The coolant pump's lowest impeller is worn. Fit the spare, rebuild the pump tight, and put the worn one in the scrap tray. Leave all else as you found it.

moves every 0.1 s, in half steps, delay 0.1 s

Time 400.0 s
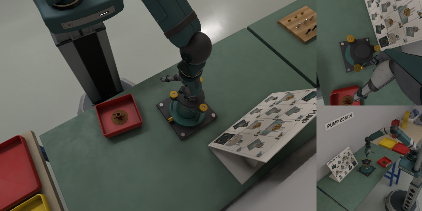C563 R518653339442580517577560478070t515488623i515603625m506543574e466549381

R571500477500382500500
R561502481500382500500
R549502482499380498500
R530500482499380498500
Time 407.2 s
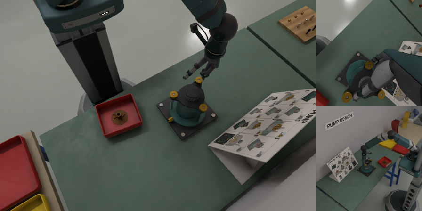C563 R535661360444580477574561530071t515488623i514605624m506543574e478555392

R481498518500622500500i500495501
R491500521501622502500i501494502
R501500521501622502500i502492503
R504500522501622502500i501491503
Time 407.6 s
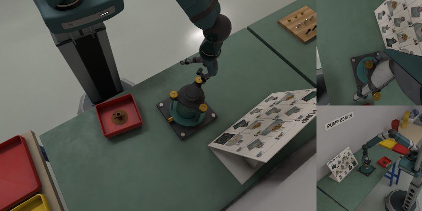C563 R535661365448580529570560461072t515488623i512608622m506543574e475551392

R507500519501622502500i500491503
R509502518503622501500i499490503
R511502517503622503500i499490503
R513500517503620503500i498489503
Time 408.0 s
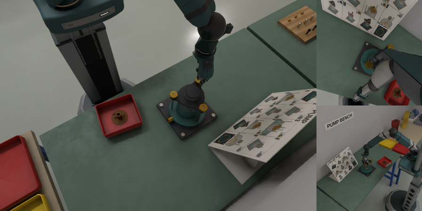C563 R539661369491581559515559421072t515488623i517608623m506543574e473548393

R494500519503582503500i496488503
R473498525502536506500i495487504
R471486524i492486504
R486468518i494485504
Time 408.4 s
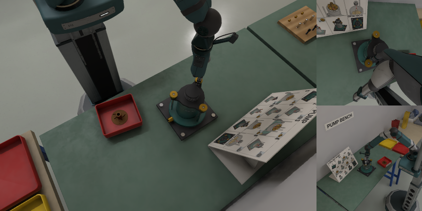C563 R541660370524580555470560426073t515488623i519609623m506543574e471545395

R498466505501502502500i498500500
R499470496i501508498
R499480496i502510497
hold
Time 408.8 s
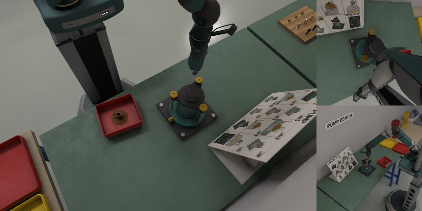C563 R539654372524580555468560427068t515488623i513598626m506543574e468541397

R501498502i501504499
R500500500
hold
hold
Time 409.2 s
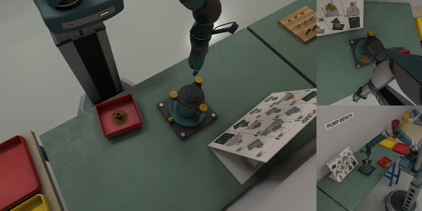C563 R539653372524580555468560427071t515488623i515604624m506543574e468541397

hold
hold
hold
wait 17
R490494495499492496500
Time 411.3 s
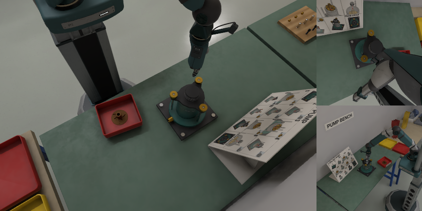C563 R539653372524580555468560427071t515488623i515605624m506543574e468541397

R479490491495482491500
R472488489494478489500
R470488488492476490500
R470490488492474490500
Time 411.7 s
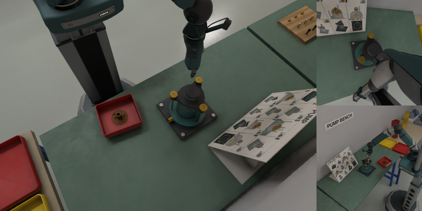C563 R534651370522580555481559421071t515488623i515605624m506543574e464538397

R467490487489472489500
R460486485487466488500
R450480481482458486500
R435476475473448485500
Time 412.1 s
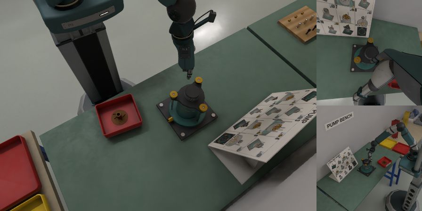C563 R526648367516584552506552415071t515488623i515605624m506543574e457532398

R423472472462438484500
R417468472455434487500
R415466474450436493500
R424472475452444497500
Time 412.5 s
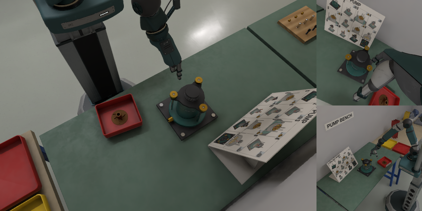C563 R510642361506595530550524416071t515488623i515605624m506543574e442523403

R438480478458454501500
R455488483469468503500
R470492488480480503500
R485496493490490502500
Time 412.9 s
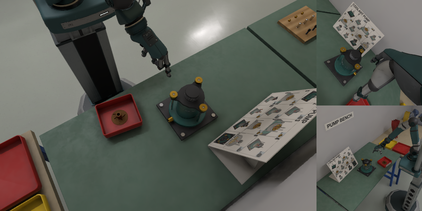C563 R498639356501600503573502432071t515488623i515605624m506543574e431519408

hold
R499502498500500500500
hold
hold
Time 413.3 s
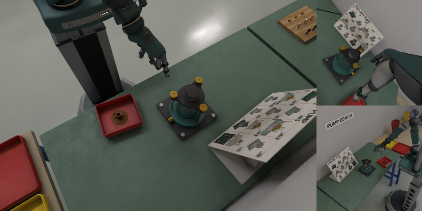C563 R497638355500600500575500433071t515488623i515605624m506543574e430518409

hold
hold
hold
hold
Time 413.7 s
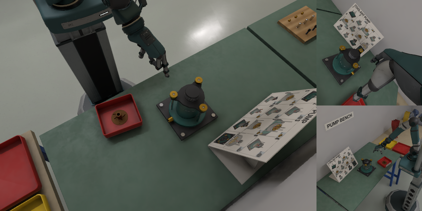C563 R497638355500600500575500433071t515488623i515605624m506543574e430518409

hold
hold
hold
